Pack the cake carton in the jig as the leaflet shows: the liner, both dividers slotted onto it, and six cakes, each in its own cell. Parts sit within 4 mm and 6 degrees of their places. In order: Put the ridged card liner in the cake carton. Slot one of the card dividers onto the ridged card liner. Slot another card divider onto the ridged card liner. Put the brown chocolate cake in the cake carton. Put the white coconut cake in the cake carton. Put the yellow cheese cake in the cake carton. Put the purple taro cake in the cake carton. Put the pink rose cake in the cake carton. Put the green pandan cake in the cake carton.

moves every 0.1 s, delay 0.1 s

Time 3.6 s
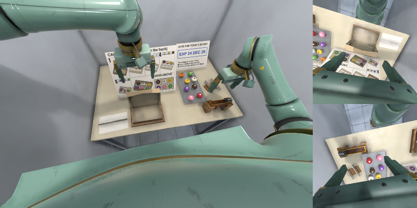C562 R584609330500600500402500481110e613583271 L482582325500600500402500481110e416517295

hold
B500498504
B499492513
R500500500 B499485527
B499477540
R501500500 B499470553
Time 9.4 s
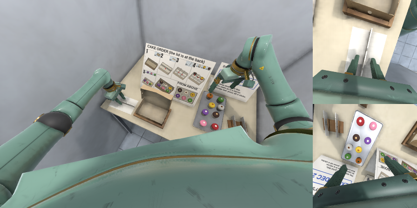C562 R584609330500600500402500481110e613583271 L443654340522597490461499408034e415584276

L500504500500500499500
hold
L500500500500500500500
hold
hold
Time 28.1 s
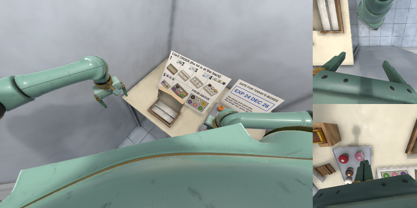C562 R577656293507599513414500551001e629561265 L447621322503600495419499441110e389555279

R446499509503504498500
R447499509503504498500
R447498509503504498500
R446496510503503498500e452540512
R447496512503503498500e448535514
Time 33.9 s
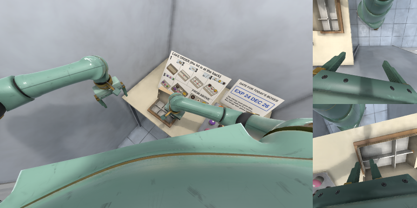C562 R533663311504600506422499562028e595596277 L447621322503600495419499441110e389555279

R551495468499498500500
R552495469499497500500
R553497471499497500500
R553499475500496499500
R555501480500495499500
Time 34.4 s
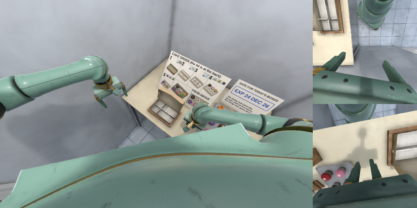C561 R559661296504600506419500558028e619579266 L447621322503600495419499441110e389555279

R556504484500494500500
R557505485500494500500
R556504484499495500500
R555502482499496500500
R554500480500496500500
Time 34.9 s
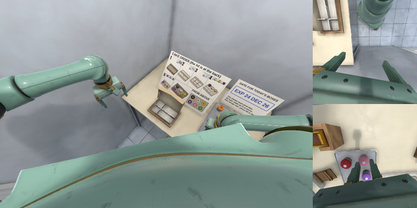C562 R585663288503600506414500551028e630561262 L447621322503600495419499441110e389555279

R553500480500496500500
R554501481500496500500
R555501482500496500500
R555501483500496500500
R555503483500497500500
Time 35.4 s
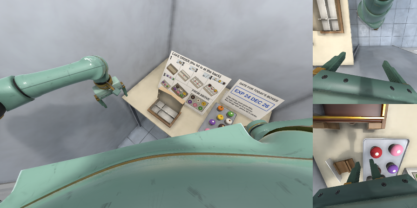C562 R616663277503600507410500543028e635539263 L447621322503600495419499441110e389555279

R554506483
R548508483500499500500
R544509484
R532508489
R520506493
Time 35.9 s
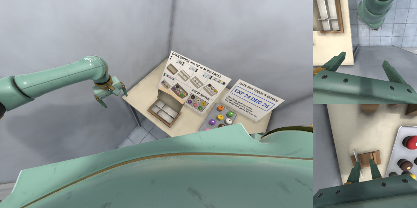C562 R639667270502600506409500541028e635539262 L447621322503600495419499441110e389555279

R510503496
R505501497
hold
R501499499
hold
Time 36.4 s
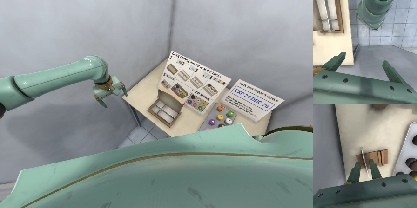C562 R643668268503600506409500542028e635541261 L447621322503600495419499441110e389555279

hold
R500507500
R500514501500501500500
R500515500
R501511501500501500500
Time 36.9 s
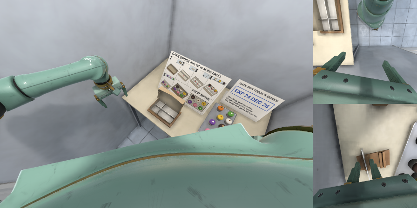C562 R643672269503600507409499542028e635544261 L447621322503600495419499441110e389555279

R501506500
R500504500
hold
hold
hold
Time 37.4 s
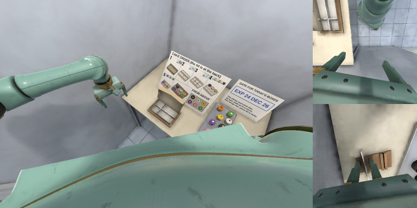C562 R643675269503600507410500543028e634547260 L447621322503600495419499441110e389555279

R500499499500500500472
hold
R500500500
hold
R500496500
R499488500
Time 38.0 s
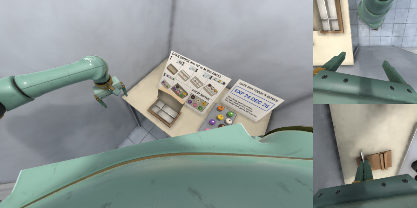C561 R643675269503600507410500543001e634547260 L447621322503600495419499441110e389555279

R494484502
R486485506
R481488508
R480489508
R472488511500501500500
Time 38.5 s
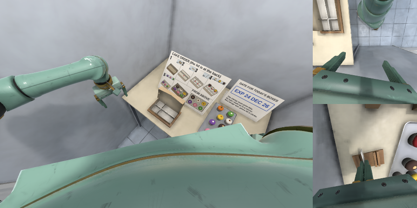C561 R638668271503600507410499543001e635540262 L447621322503600495419499441110e389555279

R460486516
R451484519501501499500
R448484521501502499500
R448486521
R448488521501502500500
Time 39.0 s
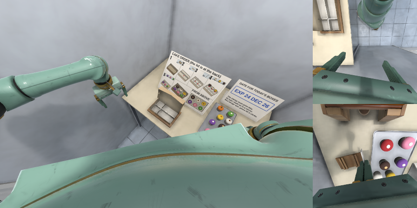C562 R618661279504600508411500545001e635537263 L447621322503600495419499441110e389555279

R448489521502502499500
R447491520502503499500e495526507
R447492517503503499500
R446493515504504498500
R444497509504506498500
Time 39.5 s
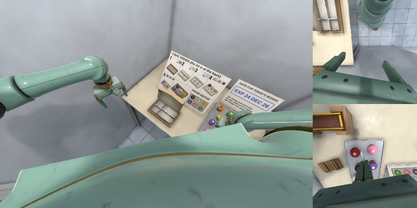C562 R588655291507599511413500549001e632552267 L447621322503600495419499441110e389555279

R443500508505507497500
R443502508505507497500
R444501511505506497500e464553518
R444501513504505497500e458549520
R444500513503504497500
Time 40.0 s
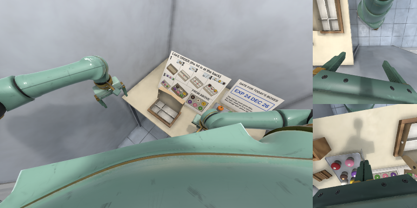C561 R562655295512598517419500558001e620573273 L447621322503600495419499441110e389555279

R445500512503504498500
R444500512503504498500e447540507
R444501516e443540498
R446501519501501499500e441537490
R452502522501501499500e445527493
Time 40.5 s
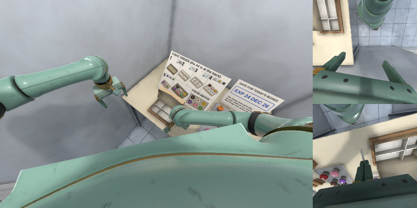C562 R530656304518596520423500564001e587599278 L447621322503600495419499441110e389555279

R458503526
R468503524
R479501517
R490501508
R496501504
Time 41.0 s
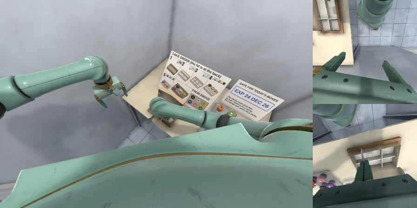C562 R513657315519596521424501565001e570603281 L447621322503600495419499441110e389555278

hold
hold
R500500500
hold
hold
R506501505
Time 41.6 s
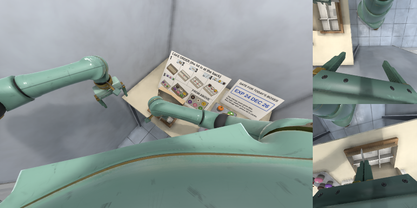C562 R512657315518596521424500564001e570603281 L447621322503600495419499441110e389555279

R513503512
R517508517500500501500
R516513517
R510518510499500502500
R503519502497500503500
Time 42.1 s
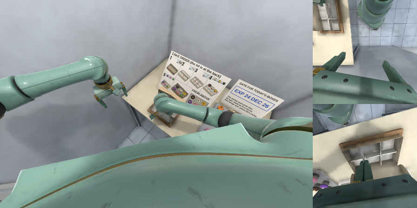C562 R518662322518596521424500564001e574601283 L447621322503600495419499441110e389555279

R501514499495500504500
R500508500493500506500
R501506501492500507500
R501507501492500507500
R501511500494500505500
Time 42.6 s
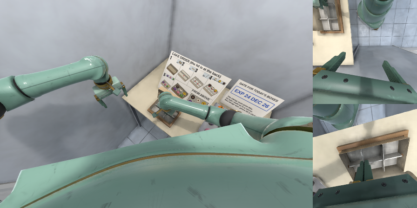C562 R519668322507599509424500564001e577599284 L447621322503600495419499441110e389555279

R501515500496500503500
R500516499
R500514500
R500509499
R500504500
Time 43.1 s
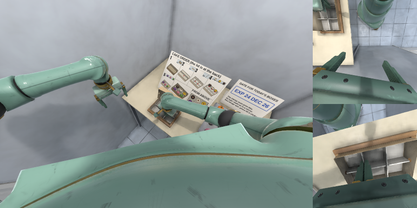C562 R519676322505600505424500564001e575600284 L447621322503600495419499441110e389555279

hold
hold
R500500500500500501517
hold
hold
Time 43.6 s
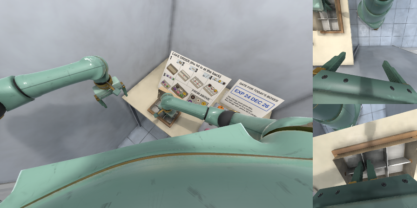C562 R519676322504600505424500564018e575600284 L447621322503600495419499441110e389555279

hold
R500500499
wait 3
R500491500
R501482499500500499500e507495505
R505475495
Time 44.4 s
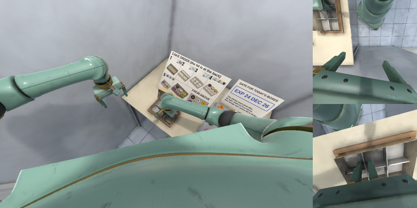C562 R519674322504600505424500564018e576600284 L447621322503600495419499441110e389555279

R511473489501501499500
R524475481502503498500
R537479475503504496534
R548486476504505495500
R553491481505505495500
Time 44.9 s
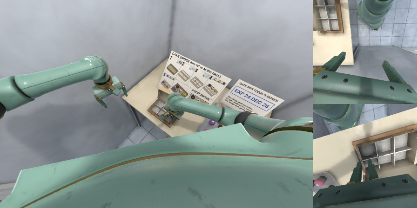C562 R530661314508599509426500567018e588597281 L447621322503600495419499441110e389555279

R555496486505506495500
R556499489505506495500
R557502491505506494500
R558504491505507493500
R557506492505508493500e529474488
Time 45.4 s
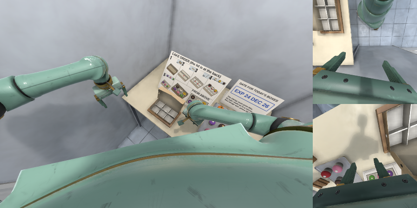C562 R562661307520596517435500576052e613585269 L447621322503600495419499441110e389555279

R557506492506508492500
R558504491506507492500
R558501490505507492500
R559500492504506494500
R558501493503504495500
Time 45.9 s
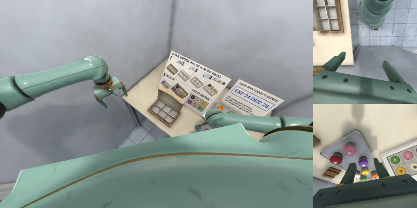C562 R589663303534591522444500583052e623574264 L447621322503600495419499441110e389555279

R553503494502502497500
R546506494
R532505496
R518503498
R508501499
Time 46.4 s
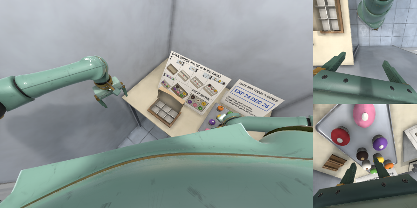C562 R611665300537590524447500585052e630561262 L447621322503600495419499441110e389555279

R504501499
R502500499
hold
hold
hold
R499507500
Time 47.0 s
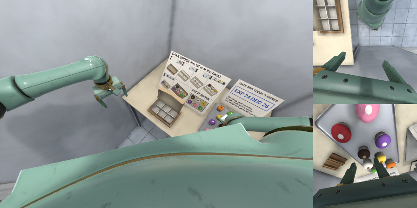C562 R613665300538590523447500585052e631559261 L447621322503600495419499441110e389555279

R499514500
R499515499500501501500
R499512500
R500507500
R499504500
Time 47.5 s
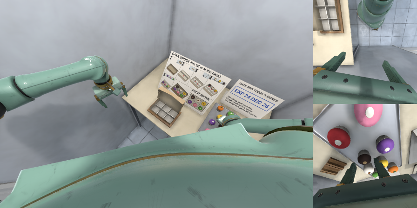C562 R613671300537590523447500585052e629565261 L447621322503600495419499441110e389555279

hold
hold
R500500500
hold
R500500499500500500485
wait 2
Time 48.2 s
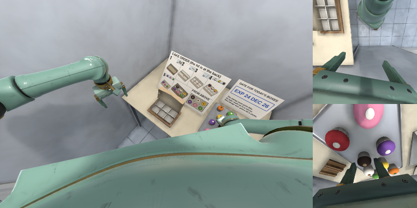C562 R613672300537590523447500585043e628565261 L447621322503600495419499441110e389555279

hold
R500498500
R499491500
R497481500
R489472501
R478468502500499500500
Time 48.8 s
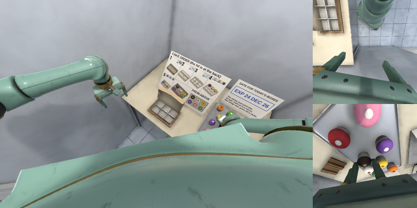C562 R612667300537590523447500585039e630561261 L447621322503600495419499441110e389555279

R464472502500498500500e498500507
R453480503500497500500
R445488504500497500500
R444493505500497500500
R444496507500496500500
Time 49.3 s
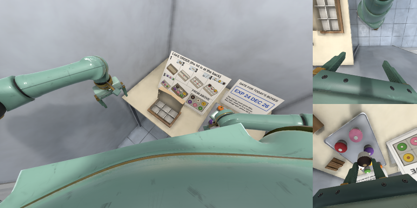C562 R590656301536590524444500583039e626570264 L447621322503600495419499441110e389555279

R444497508500496500500
R445499510500495500500e463548500
R446501510500494500500e457550491
R446501509500493500500e450549483
R446499508500492500500e446543483
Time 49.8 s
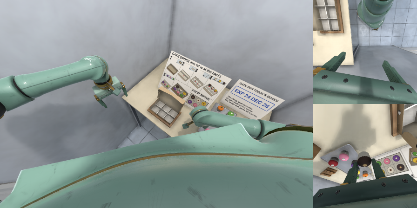C562 R562655306533590527437500577039e605594261 L447621322503600495419499441110e389555279

R446498509501492499500
R447498512501492499500
R449499521501493500500
R454501529500494501500e459508526
R458503536500495501500e461501533
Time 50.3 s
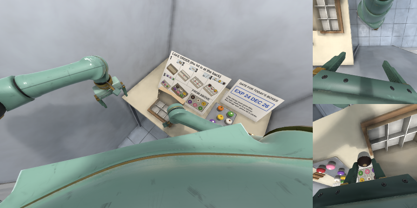C562 R535655315530590532427501568039e580606266 L447621322503600495419499441110e389555279

R461504539500496500500e463496535
R463506541e464492536
R467508540501498501500
R471510539
R476511535500498501500
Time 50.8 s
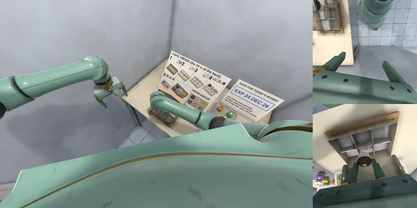C562 R517658333530590533424501565039e564604280 L447621322503600495419499441110e389555279

R484509525500499501500
R492507514
R497505507
R499503503
R499501502
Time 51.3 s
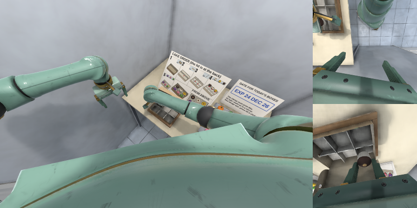C562 R510662345529590533423501564039e554599289 L447621322503600495419499441110e389555279

hold
R500500500
hold
hold
hold
R502504502
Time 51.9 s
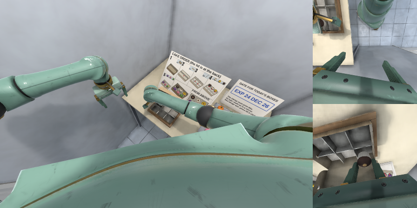C562 R509663345528590533423501564039e553599289 L447621322503600495419499441110e389555279

R503509503
R502514503
R500516501500500501500
R500513500
R501508499
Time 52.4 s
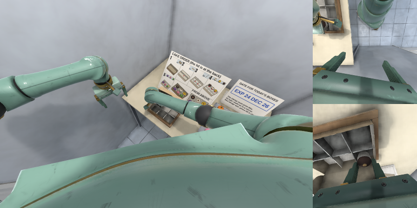C562 R510669346528590533423500564039e552599289 L447621322503600495419499441110e389555279

R500505499
R500504500
hold
hold
hold
hold
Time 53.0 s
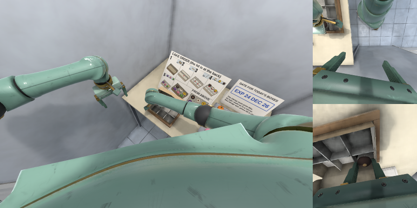C562 R510671346528590533423500564039e551599289 L447621322503600495419499441110e389555279

hold
R501499499
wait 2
R500500499
Re501498503
hold
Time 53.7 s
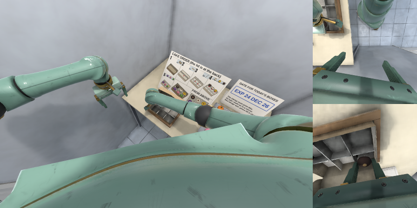C562 R510671346528590533423500564039e552599289 L447621322503600495419499441110e389555279

hold
R499499500
R499499501500500500504
R499499501
hold
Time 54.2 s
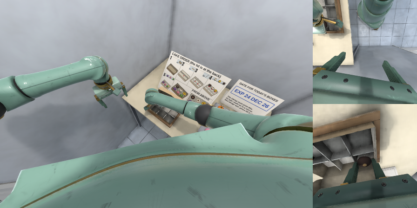C562 R510671346528590533423500564041e552598290 L447621322503600495419499441110e389555279

hold
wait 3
R499491499
R500483496501500500500
R507479487
R516481477
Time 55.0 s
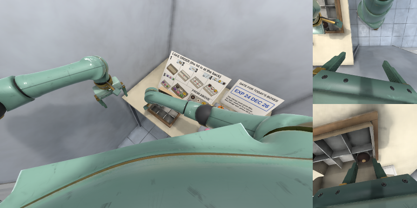C562 R510666345527590534423499564043e555600288 L447621322503600495419499441110e389555279

R526484468500501499500
R534487463499502499509e539512474
R538489462499503500500e541509472
R539490462499504500500e540506470
R540492463500504499500e539503469
